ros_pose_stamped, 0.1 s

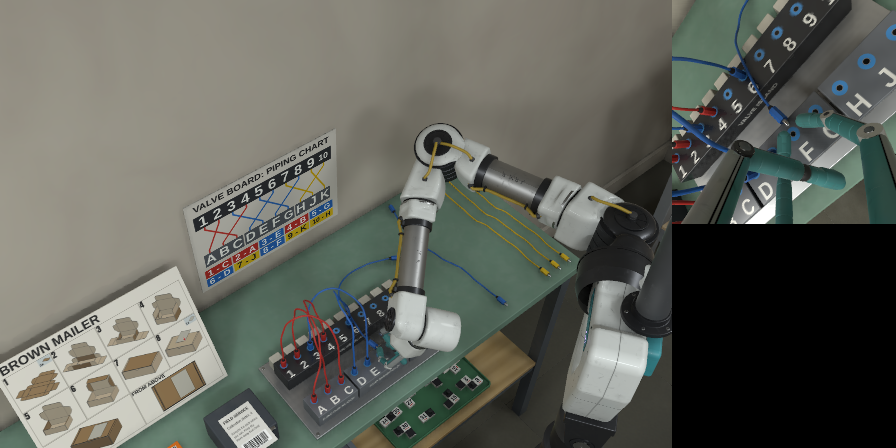R 447 -97 81, 46 -29 -84, -80 27 -53, 41, tips 0 54 154, 19 11 201, -5 3 199. Base. Camera 201 843 1565, 23 -63 -74, -94 -33 -2
pose: {position: {x: 0.4475, y: -0.0974, z: 0.0809}, orientation: {x: -0.545, y: 0.789, z: -0.259, w: 0.111}}
gripper: {position: 0.0414}
thumb: {thumb_x: 0.0000, thumb_y: 0.0537, thumb_z: 0.1539}
index: {index_x: 0.0185, index_y: 0.0106, index_z: 0.2013}
middle: {middle_x: -0.0053, middle_y: 0.0032, middle_z: 0.1993}
base: {forward: 0.0000, left: 0.0000, turn_left: 0.000}

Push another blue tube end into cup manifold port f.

pose: {position: {x: 0.4538, y: -0.1113, z: 0.0858}, orientation: {x: -0.575, y: 0.803, z: -0.106, w: 0.120}}
gripper: {position: 0.0413}
thumb: {thumb_x: 0.0000, thumb_y: 0.0536, thumb_z: 0.1540}
index: {index_x: 0.0190, index_y: 0.0112, index_z: 0.2018}
middle: {middle_x: -0.0052, middle_y: 0.0033, middle_z: 0.1993}
base: {forward: 0.0000, left: -0.0002, turn_left: 0.000}
